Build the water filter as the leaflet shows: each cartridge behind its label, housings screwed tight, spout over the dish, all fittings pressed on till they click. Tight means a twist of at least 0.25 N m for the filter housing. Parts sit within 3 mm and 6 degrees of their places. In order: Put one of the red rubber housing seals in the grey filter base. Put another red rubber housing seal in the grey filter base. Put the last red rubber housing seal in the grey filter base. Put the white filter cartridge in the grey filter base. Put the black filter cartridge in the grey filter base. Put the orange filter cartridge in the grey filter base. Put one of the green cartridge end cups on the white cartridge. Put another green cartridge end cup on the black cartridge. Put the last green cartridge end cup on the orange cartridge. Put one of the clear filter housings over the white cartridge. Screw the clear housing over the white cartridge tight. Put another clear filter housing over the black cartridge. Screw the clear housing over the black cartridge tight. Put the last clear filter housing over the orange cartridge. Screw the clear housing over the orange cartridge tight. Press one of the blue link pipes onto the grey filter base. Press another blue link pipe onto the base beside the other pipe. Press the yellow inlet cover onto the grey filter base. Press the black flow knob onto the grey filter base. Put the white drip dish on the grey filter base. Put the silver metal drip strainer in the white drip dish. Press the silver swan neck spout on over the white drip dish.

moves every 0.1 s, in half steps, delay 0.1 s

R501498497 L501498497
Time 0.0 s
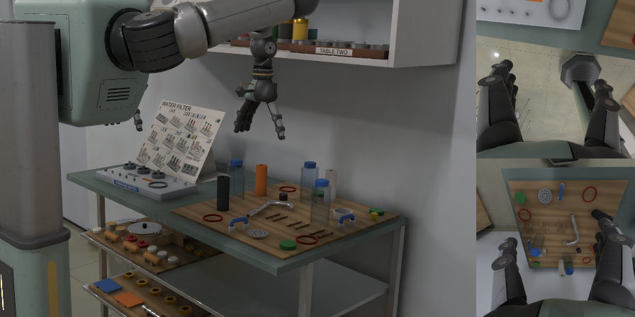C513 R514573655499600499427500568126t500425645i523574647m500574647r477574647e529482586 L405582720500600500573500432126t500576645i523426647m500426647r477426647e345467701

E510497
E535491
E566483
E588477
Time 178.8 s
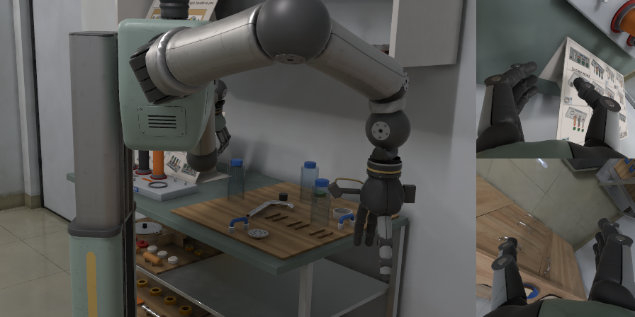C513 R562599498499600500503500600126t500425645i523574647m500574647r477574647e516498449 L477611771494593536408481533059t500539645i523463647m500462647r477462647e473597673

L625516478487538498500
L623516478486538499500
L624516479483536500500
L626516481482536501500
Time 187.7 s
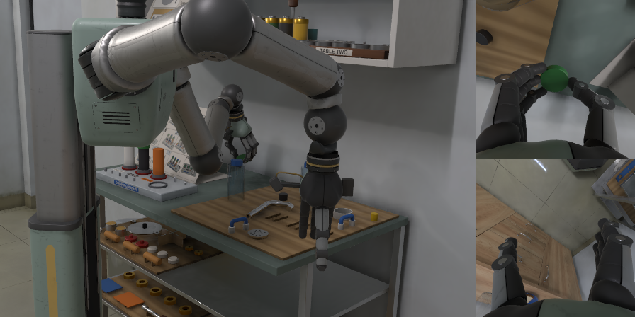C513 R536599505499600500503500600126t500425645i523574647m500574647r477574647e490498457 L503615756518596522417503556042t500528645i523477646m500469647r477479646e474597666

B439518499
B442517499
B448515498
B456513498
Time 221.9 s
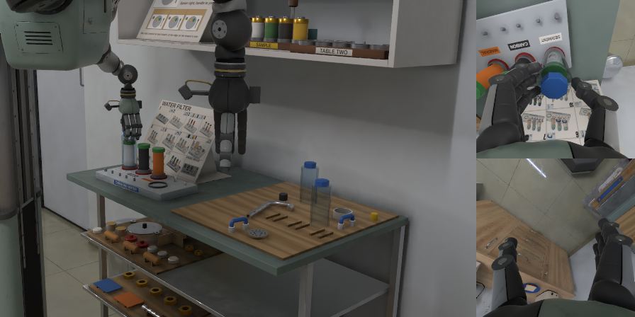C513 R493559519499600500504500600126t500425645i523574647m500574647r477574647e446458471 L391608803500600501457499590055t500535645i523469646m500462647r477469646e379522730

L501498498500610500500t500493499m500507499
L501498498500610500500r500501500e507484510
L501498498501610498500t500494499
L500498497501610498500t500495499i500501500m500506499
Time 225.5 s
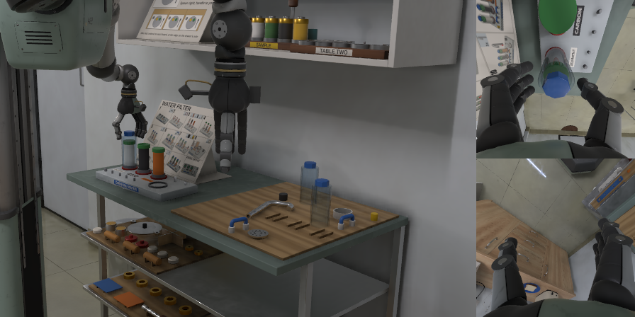C513 R493559519499600500504500600126t500425645i523574647m500574647r477574647e446458471 L392608802499600499436499423072t500546645i523456647m500455647r477456646e385533723

L500498497500392500500
L497498498500392500500
L497498498500392500500
L498498499500394500500
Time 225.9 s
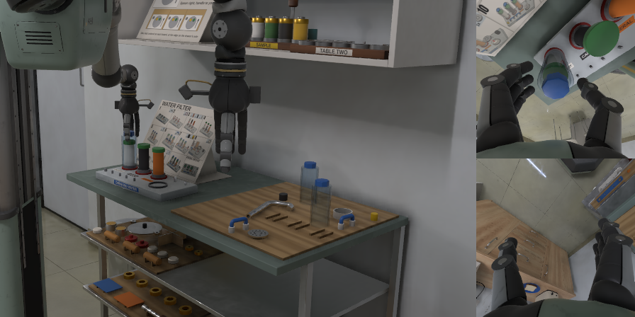C513 R493559519499600500504500600126t500425645i523574647m500574647r477574647e446458471 L392608802500600498513498401072t500546645i523456647m500455647r477456646e390540718

L500498500499394502500
L498498499499392502500
L498498499502394501500
L498498499502394501500
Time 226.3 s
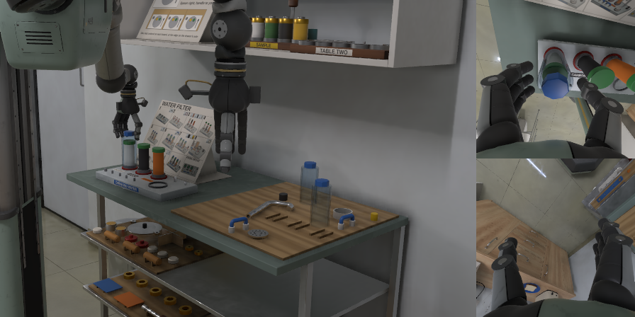C513 R493559519499600500504500600126t500425645i523574647m500574647r477574647e446458471 L392608802502600498581497442072t500546645i523456647m500455647r477456646e395544715

L498498499500398500500
L498498499500412500500
L498498499499428502500
L497498498499436502500
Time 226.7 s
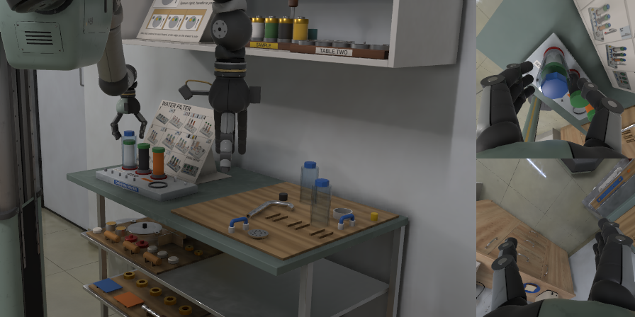C513 R493559519499600500504500600126t500425645i523574647m500574647r477574647e446458471 L393608802503600499600498509072t500546645i523456647m500455647r477456646e397546713

L498498499502442501500
L498498499502466501500
hold
L497498498500500500500
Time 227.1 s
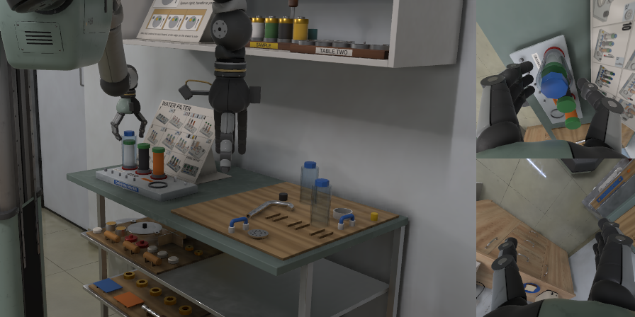C513 R493559519499600500504500600126t500425645i523574647m500574647r477574647e446458471 L393608802502600500591498542072t500546645i523456647m500455647r477456646e399546712

hold
Lt500498500i500502500m500502500r500502500
L498498499500502500500t500495500i500505500m500505500r500506500
L500498500500506500500t500492500i500509500m500508500r500509500
L500496500500508500500t500489500i500511500m500511500r500511500
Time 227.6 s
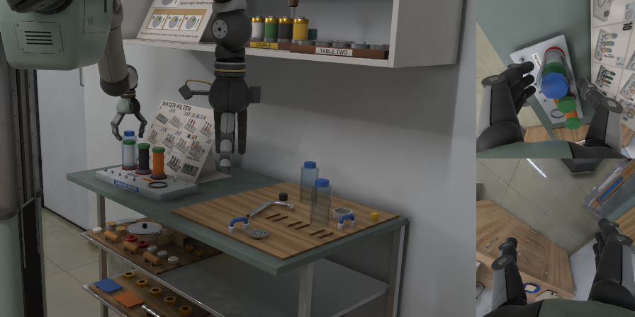C513 R493559519499600500504500600126t500425645i523574647m500574647r477574647e446458471 L393608802502600500591498541068t500543645i523459647m500458647r477459646e399546712

L498498499500510500500t500488500i500512500m500512500r500511500
L498498499500524500500t500499500i500499500m500501500r500499500
L501498498500546500500t500495499i500500499m500504499r500500499
L500498497501574498500t500487496i500503498m500508498r500503499
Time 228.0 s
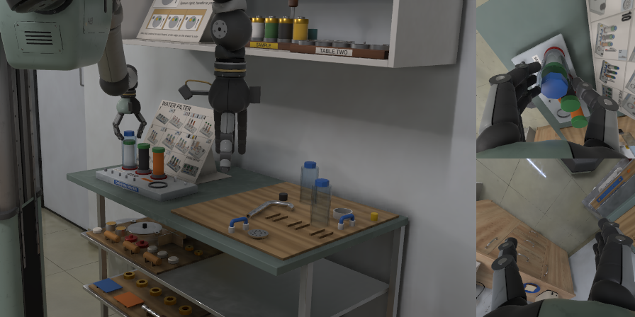C513 R493559519499600500504500600126t500425645i523574647m500574647r477574647e446458471 L393608802502600499596499526057t500536645i523467647m500462647r477467646e398546713

L497498498501596498500t500481495i500508498m500512498r500508499
L497498498500606500500t500483496e485492507
L497496498500608500500t500479495i500510499m500517498r500510499
L496496499501610498500i500510499m500518498
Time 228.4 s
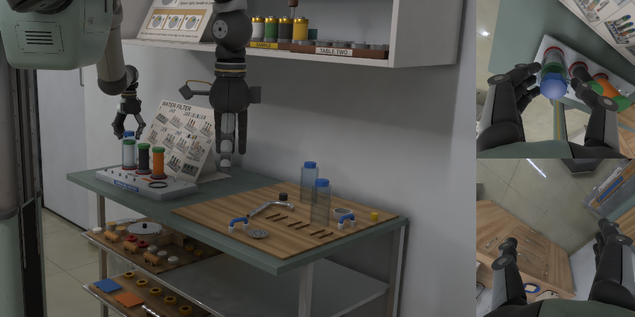C513 R493559519499600500504500600126t500425645i523574647m500574647r477574647e446458471 L393608802501600498590499457054t500533644i523469646m500462647r477469646e396545713

L496496499501610498500
L496498499501608498500e480480520
L497498500500608497500
L497498500498610499500
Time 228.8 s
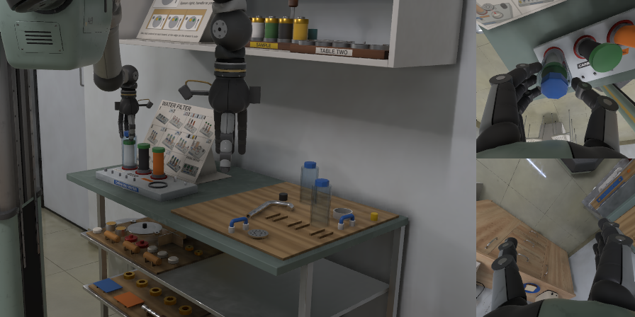C513 R493559518499600500504500600126t500425645i523574647m500574647r477574647e446458471 L392608802500600498529498404053t500534645i523471646m500463647r477471646e393543716

L497498500500608500500
L497498500501608498500
L497498500500610497500
L497498500498608499500
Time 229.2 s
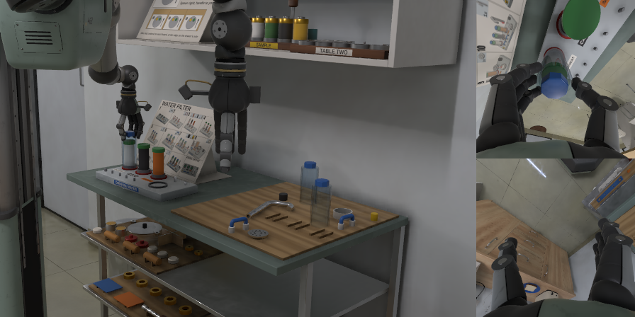C513 R493559519499600500504500600126t500425645i523574647m500574647r477574647e446458471 L392608802499600499449499414053t500534645i523471646m500463647r477471646e388537720

L496498502500608500500
L497498500500608500500
L499498502500608500500
L499498502501608498500
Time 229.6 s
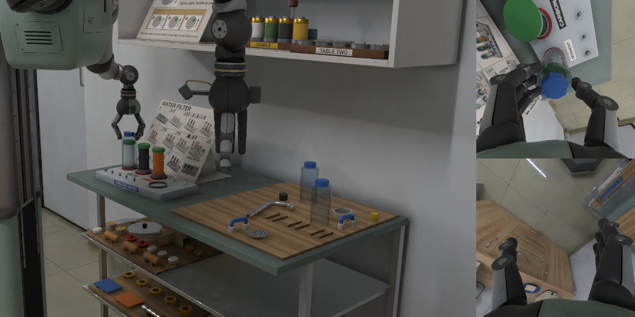C513 R493559519499600500504500600126t500425645i523574647m500574647r477574647e446458471 L391609802498600500402498478053t500534645i523471646m500463647r477471646e383530725

L499498502501610498500
L499496502500610500500
L499496502500606500500e496478512
L499498502500590500500
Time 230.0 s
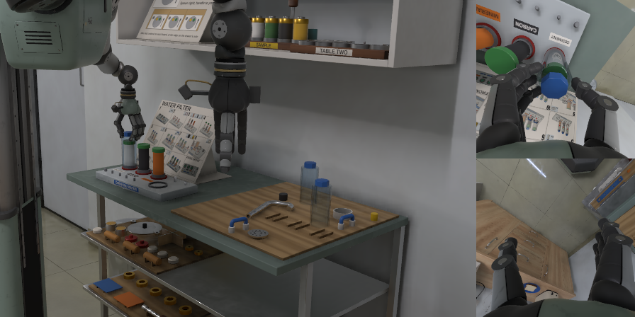C513 R493559519499600500504500600126t500425645i523574647m500574647r477574647e446458471 L391609802499600501418499558053t500534645i523471646m500463647r477471646e380523729

L500498500501576498500
L500496500501558498500
L500496500501546498500
L500498500500534500500
